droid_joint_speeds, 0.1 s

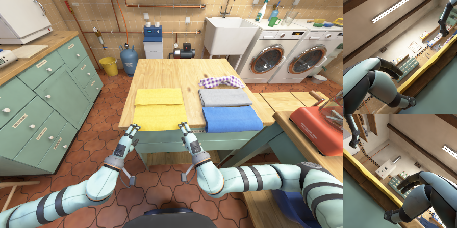R joints 47 51 -76 132 -30 -87 120, 469 -68 821, 81 26 -53, 50 16 85, 52, tips 12 7 104, 18 71 105, 3 72 105. L joints 25 55 -52 135 -42 -60 109, 467 119 821, 80 -29 -53, -49 18 -85, 52, tips 12 -7 105, 18 -71 106, 3 -72 106. Torso joints 140. Base. Head -3 34. Camera 219 -4 1242, 64 -4 -76, -5 -100 1

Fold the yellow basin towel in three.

[0.09, -0.01, 0.02, -0.24, -0.01, 0.16, 0.11, 0.36, 0.000, 0.000, 0.000, 0.000, 0.000, 0.000, 0.000, 0.000, 0.000, 0.20, -0.01, -0.06, -0.25, -0.01, 0.06, 0.16, 0.36, 0.000, 0.000, 0.000, 0.000, 0.000, 0.000, 0.000, 0.000, 0.000, -0.001, 0.000, 0.000, 0.00, 0.00, 0.00]
